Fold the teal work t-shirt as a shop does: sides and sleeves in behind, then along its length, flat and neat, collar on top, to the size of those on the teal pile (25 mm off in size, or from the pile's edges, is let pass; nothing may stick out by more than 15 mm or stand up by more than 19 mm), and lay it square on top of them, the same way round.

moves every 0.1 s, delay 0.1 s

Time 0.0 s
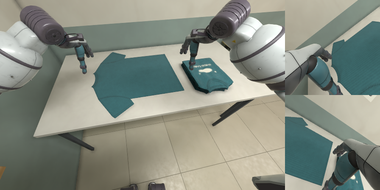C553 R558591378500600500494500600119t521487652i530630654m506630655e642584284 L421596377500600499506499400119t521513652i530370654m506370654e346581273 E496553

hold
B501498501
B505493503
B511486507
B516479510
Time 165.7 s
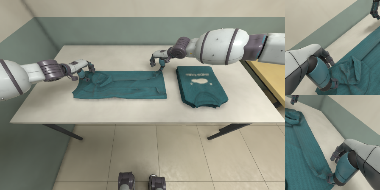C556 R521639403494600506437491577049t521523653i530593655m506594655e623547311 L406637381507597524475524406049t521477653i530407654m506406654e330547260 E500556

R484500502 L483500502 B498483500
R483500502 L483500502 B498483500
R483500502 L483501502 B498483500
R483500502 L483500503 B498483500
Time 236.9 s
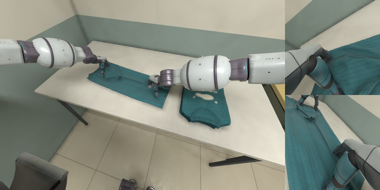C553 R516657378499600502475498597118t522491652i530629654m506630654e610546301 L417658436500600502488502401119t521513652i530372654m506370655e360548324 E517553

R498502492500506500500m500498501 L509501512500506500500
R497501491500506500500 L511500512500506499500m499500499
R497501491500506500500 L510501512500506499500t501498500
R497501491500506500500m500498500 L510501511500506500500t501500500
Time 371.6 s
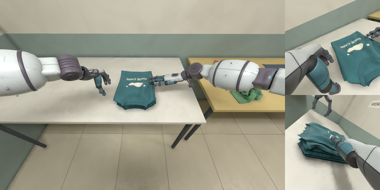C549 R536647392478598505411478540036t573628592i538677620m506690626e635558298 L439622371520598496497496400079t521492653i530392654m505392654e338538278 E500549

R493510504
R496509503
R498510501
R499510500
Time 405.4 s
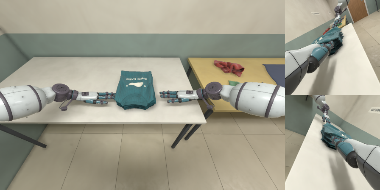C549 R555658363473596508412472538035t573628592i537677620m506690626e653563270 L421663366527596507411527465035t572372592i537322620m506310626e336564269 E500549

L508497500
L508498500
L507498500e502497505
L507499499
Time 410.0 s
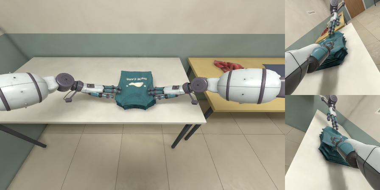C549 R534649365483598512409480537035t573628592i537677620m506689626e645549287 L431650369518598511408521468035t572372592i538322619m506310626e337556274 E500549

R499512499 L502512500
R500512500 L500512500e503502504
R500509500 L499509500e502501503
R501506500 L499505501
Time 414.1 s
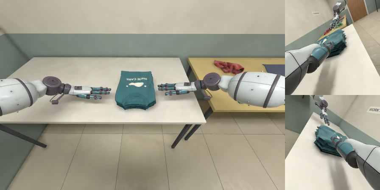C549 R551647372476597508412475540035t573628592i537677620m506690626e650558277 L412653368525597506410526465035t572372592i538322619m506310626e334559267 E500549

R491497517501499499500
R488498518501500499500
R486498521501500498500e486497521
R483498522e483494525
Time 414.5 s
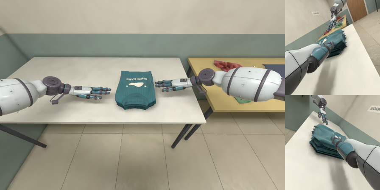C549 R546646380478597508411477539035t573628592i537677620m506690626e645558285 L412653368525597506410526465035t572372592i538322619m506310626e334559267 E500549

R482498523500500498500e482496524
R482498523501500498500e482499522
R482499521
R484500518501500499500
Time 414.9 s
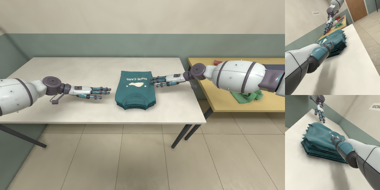C549 R538646390480598509410478538035t573628592i537677620m506690626e638557295 L412654368525597506410526465035t572372592i538322619m506310626e334559267 E500549

R486501516501500499500
R488502514502500499500 L500500500
R491507512
R493511510502500499500
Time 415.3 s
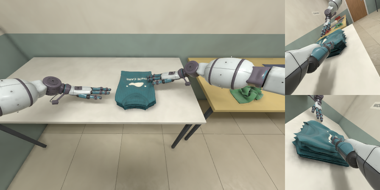C549 R533647397482598510410479538035t573628592i537677620m506690626e632559301 L412654368525597506410526465035t572372592i538322619m506310626e334559267 E500549

R495513506e492506507
R498513504e495506504
R500512502e496507502
R501511500e498507500
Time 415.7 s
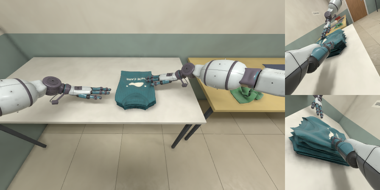C549 R532653399482598511410479538035t573628592i537677620m506690626e629562303 L412654368525597506410526465035t572372592i538322619m506310626e334559267 E500549

R502507500e499505500
R503505500
R506500501
R509500499
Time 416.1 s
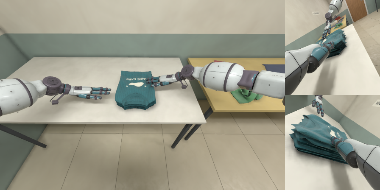C549 R533655399482598511410479538035t573628592i537677620m506690626e629563302 L412653368525597506410526465035t572372592i538322619m506310626e334559267 E500549

R510501499
R510501500
R510501500
R510500500
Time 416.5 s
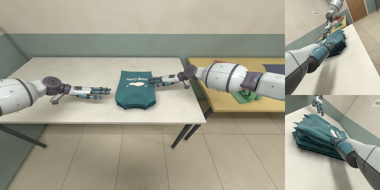C549 R538655399482598511410479538035t573628592i537677620m506690626e631564300 L412654368525597506410526465035t572372592i538322619m506310626e334559267 E500549

R509500500
R508500500
R507500500
R507500500e502498498
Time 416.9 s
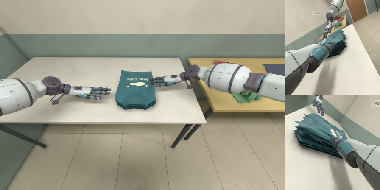C549 R541655399482598512410479538036t573628592i537677620m506690626e633565298 L412654368525597506410526465035t572372592i538322619m506310626e334559267 E500549

R507499500m500500499e503497498
R507497500e503498498
R507496499499500501500e504499496
R507492500m500500501
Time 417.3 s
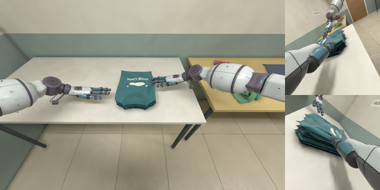C549 R544654399481598511410479538035t573628592i537677620m506690625e634564297 L412653368525597506410526465035t572372592i538322619m506310626e334559267 E500549

R508494499499500502500m500500501
R508494499
R508497499499500501500
R508497498499500502500
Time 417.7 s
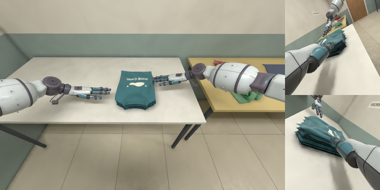C549 R548651398479597510410477538036t573628592i537677620m506690626e636564295 L412654368525597506410526465035t572372592i538322619m506310626e334559267 E500549

R509498497499501502500
R510498496499501501500
R509499495499500501500
R509500495499500502500
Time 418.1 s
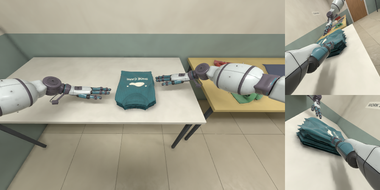C549 R552650396477597509411476539036t573628592i537677620m506690626e639565292 L412653368525597506410526465035t572372592i538322619m506310626e334559267 E500549

R510500495499501502500
R510500495498501502500
R505500496
hold
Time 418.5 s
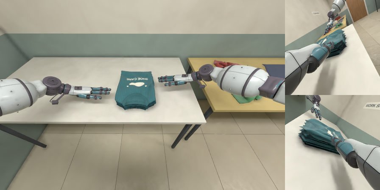C549 R555650394475596507412474540036t573628592i537677620m506690626e641566289 L412653368525597506410526465035t572372592i538322619m506310626e334559267 E500549

hold
R500500501
R500499499e501495501 L500499500500499500500
R501496493500502499500 L501495500500497500500
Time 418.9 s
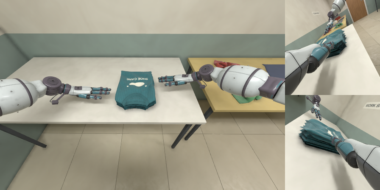C549 R555650394475596507412474540036t573628592i537677620m506690626e641565289 L412653368525597507410526464035t572372592i538322619m506310626e334559266 E500549

R502492487500504498500 L501491500500496501500
R502488481500506497500 L501486500501494503500
R501486477500508497500 L500484500501493503500
R502484475500509497500 L500481501500491503500
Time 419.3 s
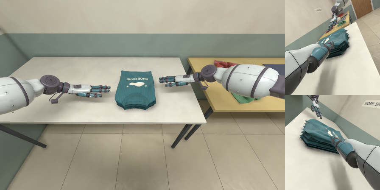C549 R556646386479597509415478548036t573628592i537677620m506690626e647557283 L412648368521597509413523457035t572372592i538322619m506310626e332555263 E500549

R501484473500510497500e515467483 L501480501500490503500e496483492
R501483474499511497500e513468483 L501480501500489503500e496482492
R500482475499511497500e511473483 L500480500500488502500e496484492
R500483477499511498500e511482482 L501481500499488502500i499500500
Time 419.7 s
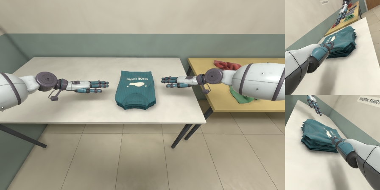C549 R556639375486598512423482561035t573628592i537677620m506690626e653544275 L412640369515598511421519442035t572372592i538322619m506310626e330548260 E500549

R499483480499511499500e511494480 L501481500499489502500
R499483482498512499500e511504479 L500480500499488501500
R500481485498514499500e510507480 L500479500499486501500
R499480487499516499500 L502479500498485501500
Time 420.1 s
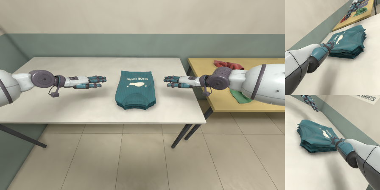C549 R556631367489599512436484575035t573628592i537677620m506690626e657544266 L412631369511599512433516428035t572372592i537322620m506310626e328543256 E500549

R496478491499517500500 L505477500497484500500
R492480494497517501500 L508479499496483499500
R486481496496517502500 L513481498496483498500
R482483497495517503500 L517481498496483497500
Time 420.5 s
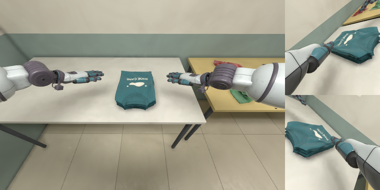C549 R553621364490599510458487590035t573628592i537677620m506690626e658545265 L415621368510599509453513413035t572372592i537322620m506310626e328541255 E500549

R479483497495516503500 L520482498495483497500
R478484497495515504500 L523484497494484496500e504493513
R477485498494515504500 L524486496494485495500e506493516
R477487499494514504500 L523487496495486496500
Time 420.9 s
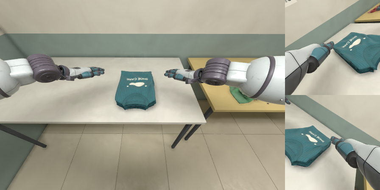C549 R543615363486599505482492598035t573628592i537677620m506690626e654545273 L425614367514599504477507403035t572372592i537322620m506310626e330539260 E500549

R478490499495513504500 L521490496495487496500
R480489501496511504500 L519490497496489496500
R483492500496509503500e489495518 L516493497496491496500
R488494500497507502500e491494514 L512495497497493497500
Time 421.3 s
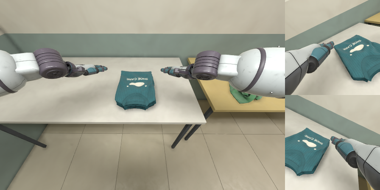C549 R535610362480598501500499600035t573628592i537677620m506690626e649544281 L434610365520598500495501400035t572372592i537322620m506310626e332538266 E500549

R494497500499503501500 L506497498
hold
L500500500
hold
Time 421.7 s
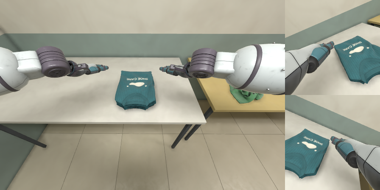C549 R533609362479598501503500600035t573628592i537677620m506690626e648543283 L435609364521598499498500400035t572372592i537322620m506310626e333538267 E500549

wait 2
Lt509506503i499504505m500502502
Lt526532520i497517517m500513512
Lt522567542i495528524m500532522
Lt486598555i494535525m500545523
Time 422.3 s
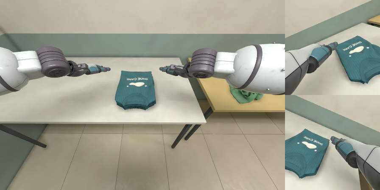C549 R533609362479598501502500600035t573628592i537677620m506690626e648543283 L435609364521598499497500400050t596402612i534339636m506326639e333538267 E500549

Lt431608541m500539515
Lt429578519i498518509m499523507
Lt453539501i499510504m500513502
Lt484515496
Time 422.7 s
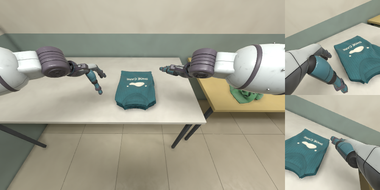C549 R533609362479598501502500600035t573628592i537677620m506690626e648543283 L435609364521598499497500400119t528509654i530367653m506366655e333538267 E500549

Lt494505498i500503501m500504500
Rt507495502i499496504m500498501
Rt525470519i497483517m500488511
Rt522434541i495471524m500471521
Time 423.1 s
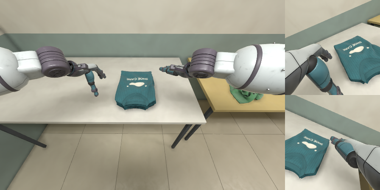C549 R533609362479598501502500600038t583620596i536672626m506686630e648543283 L435609364521598499497500400119t522514652i530370653m506370655e333538267 E500549

Rt489403556i494462526m500459522
Rt434392543i496473516m499461516
Rt434423520m499474508
Rt452463503i499491504m500484503
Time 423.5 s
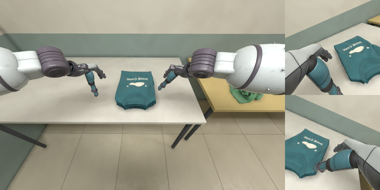C549 R533609362479598501502500600114t543503656i531635651m505639654e648543283 L435609364521598499497500400119t522514652i530370653m506370655e333538267 E500549

Rt481483496
Rt490492498
hold
hold
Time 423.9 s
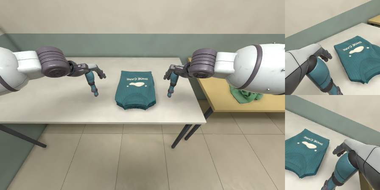C549 R533609362479598501502500600119t522486652i530628654m506631654e648543283 L435609364521598499497500400119t522514652i530370653m506370655e333538267 E500549

hold
hold
hold
hold
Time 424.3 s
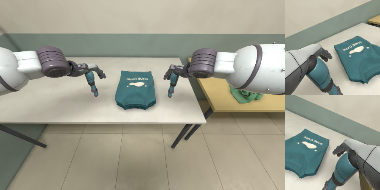C549 R533609362479598501502500600119t521486652i530627654m506631654e648543283 L435609364521598499497500400119t522514652i530370653m506370655e333538267 E500549

hold
hold
hold
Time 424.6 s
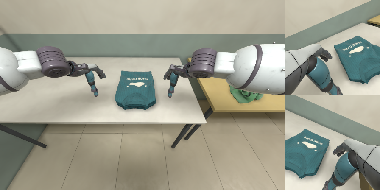C549 R533609362479598501502500600119t521486652i530627654m506631654e648543283 L435609364521598499497500400119t522514652i530370653m506370655e333538267 E500549

hold
hold
hold
hold
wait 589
done
